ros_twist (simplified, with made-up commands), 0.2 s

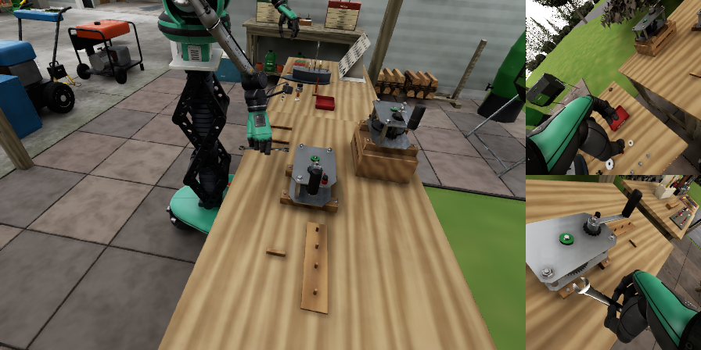R 258 -492 961, 8 23 -97, 13 -97 -22, 2, tips 18 34 107, 19 56 107, 6 45 63, -10 43 56, -22 42 51. L 381 252 1173, 0 0 -100, -91 42 0, 36, tips 15 -22 124, 24 -72 125, 7 -73 125, -10 -40 66, -21 -39 60. Base. Camera 206 -1237 1447, 5 78 -62, 100 -2 5

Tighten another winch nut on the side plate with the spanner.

right_twist: {linear: {x: 0.040, y: 0.026, z: 0.041}, angular: {x: 0.10, y: -0.06, z: 0.03}}
right_gripper: {position: 0.000}
right_thumb: {thumb_x: 0.000, thumb_y: 0.000, thumb_z: 0.000}
right_index: {index_x: 0.000, index_y: 0.000, index_z: 0.000}
right_middle: {middle_x: 0.000, middle_y: 0.000, middle_z: 0.000}
right_ring: {ring_x: 0.000, ring_y: 0.000, ring_z: 0.000}
right_little: {little_x: 0.000, little_y: 0.000, little_z: 0.000}
left_twist: {linear: {x: 0.000, y: 0.000, z: 0.000}, angular: {x: 0.00, y: 0.00, z: 0.00}}
left_gripper: {position: 0.035}
left_thumb: {thumb_x: 0.000, thumb_y: 0.000, thumb_z: 0.000}
left_index: {index_x: 0.000, index_y: 0.000, index_z: 0.000}
left_middle: {middle_x: 0.000, middle_y: 0.000, middle_z: 0.000}
left_ring: {ring_x: 0.000, ring_y: 0.000, ring_z: 0.000}
left_little: {little_x: 0.000, little_y: 0.000, little_z: 0.000}
cmd_vel: {linear: {x: 0.000, y: 0.000}, angular: {z: 0.00}}
